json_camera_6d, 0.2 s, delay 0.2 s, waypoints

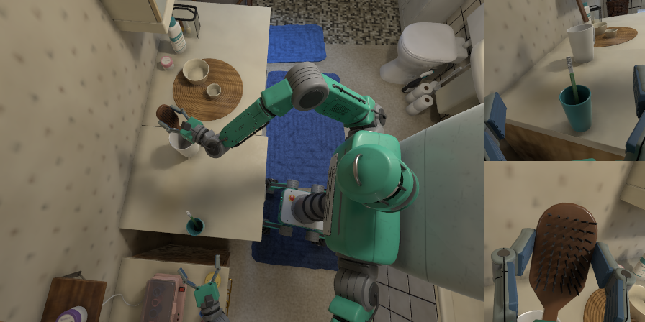R -266 -162 825, -85 -50 15, 52 -82 22, 58. L -154 357 815, -33 -90 30, 95 -31 9, 116. Camera 1091, 0 -26 -97
{"right": {"position": [-0.266, -0.162, 0.825], "rotation": [-0.016, -0.269, -0.963, 0.522, -0.824, 0.222], "gripper": 0.058}, "left": {"position": [-0.154, 0.357, 0.815], "rotation": [-0.013, -0.312, -0.950, 0.945, -0.314, 0.090], "gripper": 0.116}}

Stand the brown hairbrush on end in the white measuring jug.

{"right": {"position": [-0.276, -0.160, 0.828], "rotation": [-0.014, -0.264, -0.965, 0.515, -0.829, 0.219], "gripper": 0.049}, "left": {"position": [-0.154, 0.357, 0.814], "rotation": [-0.022, -0.318, -0.948, 0.947, -0.311, 0.082], "gripper": 0.116}}
